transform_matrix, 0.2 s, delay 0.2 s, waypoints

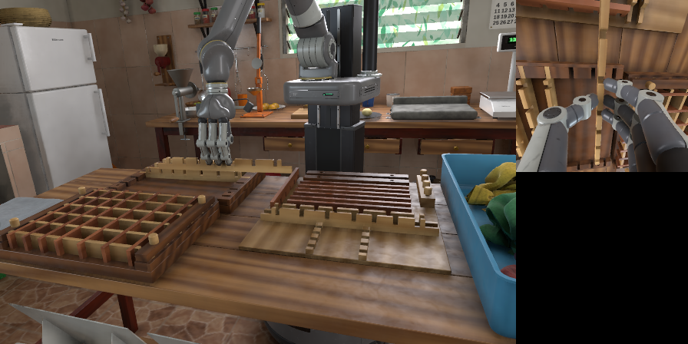R 583 -51 145, 13 5 -99, 95 27 14, 4, tips 0 -17 175, 30 10 178, 0 10 178, -30 10 178. Base. Camera 1355 626 418, -78 -55 -30, -56 82 -6
matrix: -0.271 0.954 0.130 0.583 0.962 0.267 0.049 -0.051 0.012 0.138 -0.990 0.145; gripper: 0.004; thumb: 0.000 -0.017 0.175; index: 0.030 0.010 0.178; middle: 0.000 0.010 0.178; ring: -0.030 0.010 0.178
base: 0.000 0.000 0.000

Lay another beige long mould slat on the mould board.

matrix: -0.265 0.949 0.169 0.570 0.964 0.258 0.059 -0.167 0.013 0.179 -0.984 0.142; gripper: 0.000; thumb: 0.000 0.005 0.165; index: 0.030 -0.001 0.173; middle: 0.000 -0.002 0.172; ring: -0.030 -0.001 0.173
